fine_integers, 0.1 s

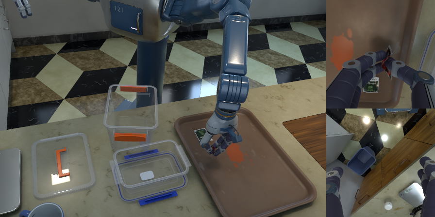R 547 -225 316, 0 0 -100, 0 100 0, 126, tips 0 -75 146, 12 74 147, -12 74 147. L 566 546 64, 0 1 -100, 71 -70 -1, 0, tips 0 15 144, 12 1 146, -12 2 146. Camera 1188 601 723, -71 -27 -65, -42 90 8
54721,-22501,31644,0,-31387,1,12610,0,-7488,14559,1152,7362,14674,-1151,7362,14674,56581,54621,6428,-28874,-12050,-34,0,0,1461,14372,1151,146,14606,-1152,198,14575

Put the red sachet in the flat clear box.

54724,-22499,31643,-1,-31401,0,12610,0,-7487,14560,1151,7360,14675,-1152,7360,14675,56578,54625,6408,-28872,-12052,-33,0,0,248,13861,1152,1325,13951,-1151,1249,13994
